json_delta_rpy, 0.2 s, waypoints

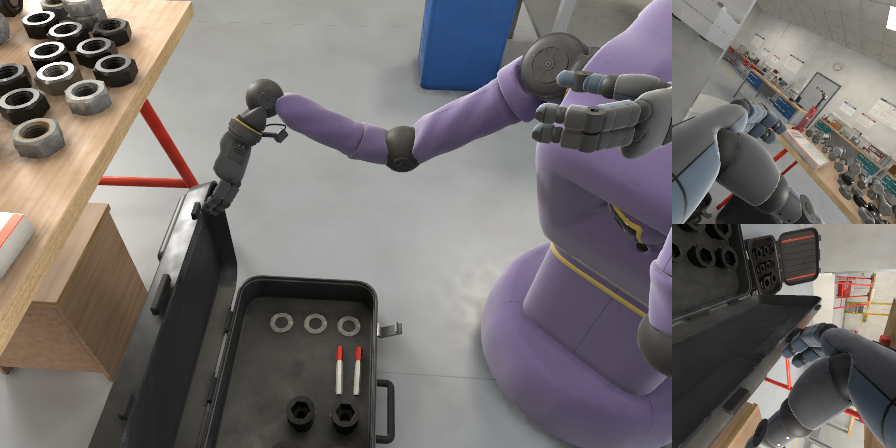R 684 -636 608, 45 -52 -72, 64 75 -14, 83, tips 17 -11 104, 26 92 107, 7 92 107. L 550 -97 1021, 36 -92 -15, -93 -35 -10, 83, tips 17 11 104, 26 -92 107, 7 -92 107. Camera 982 74 1296, -44 -51 -74, -75 66 0

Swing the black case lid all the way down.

{"right": {"position": {"x": -1.2, "y": -2.1, "z": -5.0}, "rotation": {"roll": -0.6, "pitch": -0.7, "yaw": 2.9}, "thumb": {"thumb_x": 0.0, "thumb_y": 0.1, "thumb_z": 0.0}, "index": {"index_x": 0.0, "index_y": -0.1, "index_z": 0.0}, "middle": {"middle_x": 0.0, "middle_y": -0.1, "middle_z": 0.0}}, "left": {"position": {"x": -0.1, "y": -0.3, "z": -0.4}, "rotation": {"roll": -0.1, "pitch": 0.0, "yaw": 0.0}, "index": {"index_x": 0.0, "index_y": 0.1, "index_z": 0.0}, "middle": {"middle_x": 0.0, "middle_y": 0.1, "middle_z": 0.0}}}
